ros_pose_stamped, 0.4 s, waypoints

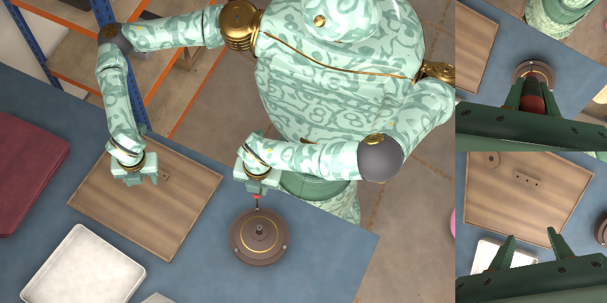R 433 -369 189, 0 0 -100, -45 89 0, 58. L 341 -79 198, 1 1 -100, -14 99 1, 29. Base. Camera 855 114 1545, -39 -20 -90, -40 92 -4
right_pose: {position: {x: 0.4327, y: -0.3687, z: 0.1891}, orientation: {x: -0.234, y: 0.972, z: 0.001, w: 0.001}}
right_gripper: {position: 0.0576}
left_pose: {position: {x: 0.3415, y: -0.0793, z: 0.1982}, orientation: {x: -0.071, y: 0.997, z: 0.003, w: 0.003}}
left_gripper: {position: 0.0288}
base: {forward: 0.0000, left: 0.0000, turn_left: 0.000}

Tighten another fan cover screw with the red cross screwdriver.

right_pose: {position: {x: 0.4328, y: -0.3686, z: 0.1891}, orientation: {x: -0.234, y: 0.972, z: 0.001, w: 0.001}}
left_pose: {position: {x: 0.3411, y: -0.0794, z: 0.1985}, orientation: {x: -0.174, y: 0.985, z: 0.003, w: 0.002}}
left_gripper: {position: 0.0187}
base: {forward: 0.0002, left: 0.0000, turn_left: 0.000}
